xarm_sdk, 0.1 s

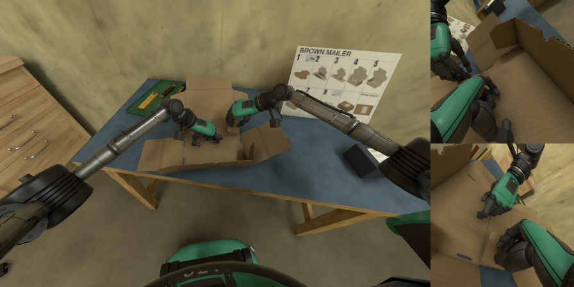R 570 -172 855, 26 5 -96, 24 96 12, 10, tips 15 34 125, 21 60 126, 4 58 125, -12 59 122, -28 58 109. L 517 -43 802, 2 0 -100, -1 100 0, 33, tips 16 -14 109, 15 -80 110, 6 -43 74, -10 -41 66, -21 -39 60. Base. Head -9 43. Camera 140 -12 1276, 62 -11 -78, -15 -99 2
right.set_servo_cartesian([570.0, -172.4, 855.0, 173.1, 13.8, 164.1])
right.set_gripper_position(89)
right.move_thumb(15.3, 33.5, 124.5)
right.move_index(20.7, 59.6, 125.7)
right.move_middle(4.0, 57.5, 125.2)
right.move_ring(-12.3, 58.7, 121.9)
right.move_little(-27.5, 58.1, 109.0)
left.set_servo_cartesian([516.6, -42.8, 801.6, -179.7, 0.9, -179.6])
left.set_gripper_position(290)
left.move_thumb(15.8, -13.8, 108.7)
left.move_index(15.4, -79.9, 109.6)
left.move_middle(6.5, -43.2, 74.0)
left.move_ring(-9.6, -40.6, 65.9)
left.move_little(-20.9, -39.1, 59.6)
base.move(0.0, 0.0, 0.0)
head.move(-8.6, 43.0)

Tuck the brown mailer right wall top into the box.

right.set_servo_cartesian([584.1, -155.7, 831.6, 180.5, 5.3, 162.0])
right.set_gripper_position(24)
right.move_thumb(15.3, 37.3, 124.5)
right.move_index(20.7, 55.9, 125.8)
right.move_middle(4.0, 56.3, 125.2)
right.move_ring(-12.2, 56.9, 121.8)
right.move_little(-27.5, 58.4, 109.1)
left.set_servo_cartesian([515.6, -43.4, 794.0, -180.1, 0.7, -179.5])
left.set_gripper_position(309)
left.move_thumb(17.5, -13.8, 109.5)
left.move_index(14.3, -84.1, 110.8)
left.move_middle(6.5, -43.2, 74.2)
left.move_ring(-9.6, -40.5, 65.5)
left.move_little(-21.6, -39.2, 59.0)
base.move(-0.1, 0.1, 0.0)
